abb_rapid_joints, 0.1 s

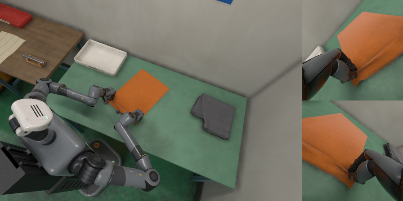R joints 33 60 -61 134 26 -81 78, 467 -118 33, -10 0 -100, 100 1 -10, 0, tips 15 35 124, 24 51 125, 6 51 125, -13 47 121. L joints 23 54 -51 134 21 -86 70, 458 126 31, -10 1 -100, -100 -1 10, 0, tips 17 -36 124, 24 -53 126, 6 -52 124, -13 -48 121. Torso joints 606. Base. Camera 178 -403 1162, 38 24 -90, 65 -75 8
T_ROB_R: MoveAbsJ [33.5,60.3,-60.6,133.8,25.7,-80.6,78.0], vmax, fine, tool0;
T_ROB_R: g_MoveTo 0.0;
T_ROB_R: Set_thumb [14.9,35.1,123.7];
T_ROB_R: Set_index [23.8,51.0,125.1];
T_ROB_R: Set_middle [5.6,50.6,125.3];
T_ROB_R: Set_ring [-12.6,47.2,121.3];
T_ROB_L: MoveAbsJ [22.8,53.7,-51.4,134.1,20.5,-86.3,70.3], vmax, fine, tool0;
T_ROB_L: g_MoveTo 0.0;
T_ROB_L: Set_thumb [16.7,-36.2,123.8];
T_ROB_L: Set_index [23.9,-52.6,125.6];
T_ROB_L: Set_middle [5.6,-51.7,124.5];
T_ROB_L: Set_ring [-12.6,-48.0,121.2];
Set_torso [605.8];
Set_base [0.0,0.0,0.0];

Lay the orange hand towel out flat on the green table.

T_ROB_R: MoveAbsJ [32.6,60.2,-61.6,133.7,22.2,-79.7,78.7], vmax, fine, tool0;
T_ROB_R: Set_thumb [20.6,64.7,110.6];
T_ROB_R: Set_index [21.7,31.2,115.8];
T_ROB_R: Set_middle [5.6,40.5,119.8];
T_ROB_R: Set_ring [-12.6,47.6,121.3];
T_ROB_L: MoveAbsJ [22.0,53.9,-52.6,134.1,17.1,-85.0,71.0], vmax, fine, tool0;
T_ROB_L: Set_thumb [20.3,-66.4,110.3];
T_ROB_L: Set_index [21.9,-31.9,116.4];
T_ROB_L: Set_middle [5.6,-44.8,120.1];
T_ROB_L: Set_ring [-12.8,-48.8,121.2];
Set_base [0.2,0.0,0.0];
